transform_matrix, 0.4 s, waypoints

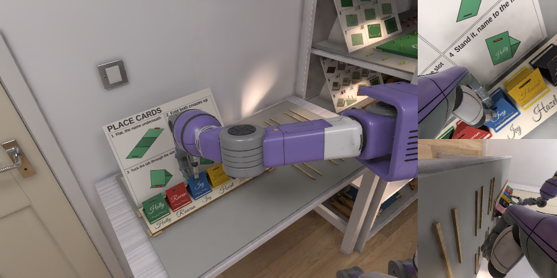R 462 18 870, 75 43 -50, -52 85 -4, 0, tips 22 44 80, 17 46 124, 6 44 74, -10 40 66. L 324 623 883, -43 -15 -89, -83 -31 46, 1, tips 15 -38 124, 21 -54 124, 4 -54 125, -13 -51 122. Base. Camera -381 595 1531, 81 -4 -58, -11 -99 -9
right matrix: -0.403 -0.523 0.751 0.462 -0.293 0.851 0.435 0.018 -0.867 -0.045 -0.497 0.870; gripper: 0.000; thumb: 0.022 0.044 0.080; index: 0.017 0.046 0.124; middle: 0.006 0.044 0.074; ring: -0.010 0.040 0.066
left matrix: 0.344 -0.835 -0.430 0.324 -0.939 -0.307 -0.155 0.623 -0.003 0.457 -0.889 0.883; gripper: 0.001; thumb: 0.015 -0.038 0.124; index: 0.021 -0.054 0.124; middle: 0.004 -0.054 0.125; ring: -0.013 -0.051 0.122
base: 0.000 0.000 0.000

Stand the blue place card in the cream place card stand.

right matrix: -0.394 -0.532 0.750 0.462 -0.294 0.845 0.445 0.018 -0.871 -0.046 -0.489 0.870; thumb: 0.022 0.044 0.081; index: 0.017 0.048 0.125; middle: 0.006 0.044 0.075
left matrix: 0.344 -0.836 -0.428 0.324 -0.939 -0.304 -0.161 0.623 0.005 0.457 -0.889 0.883; gripper: 0.029; thumb: 0.015 -0.022 0.125; index: 0.021 -0.071 0.125; middle: 0.004 -0.071 0.126; ring: -0.012 -0.073 0.122
